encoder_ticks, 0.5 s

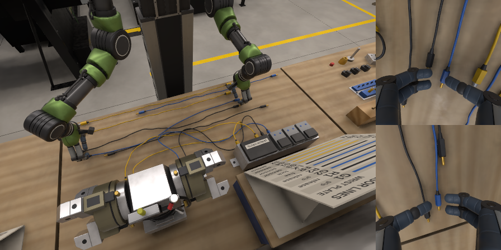R joints 47 2 82 -19 -104 -44, 326 -500 30, 22 -1 -98, 97 -6 22, 21, tips 0 -20 129, 12 19 131, -12 19 130. L joints 3 -20 100 2 -111 4, 288 231 17, 16 2 -99, -98 -12 -16, 22, tips 0 20 129, 12 -19 131, -12 -19 131. Torso joints 818. Base. Camera 757 -206 691, -52 18 -84, 35 94 -1
2578,2067,2986,1834,863,1545,21,0,-20,129,12,19,131,-12,19,130,2087,1826,3184,2070,785,2091,22,0,20,129,12,-19,131,-12,-19,131,818,0,0,2048

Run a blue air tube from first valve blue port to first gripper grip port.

2577,2068,2986,1834,863,1545,21,0,-19,129,12,19,131,-12,19,130,2063,1771,3251,2078,812,2116,22,0,19,129,12,-19,131,-12,-19,131,818,0,0,2048
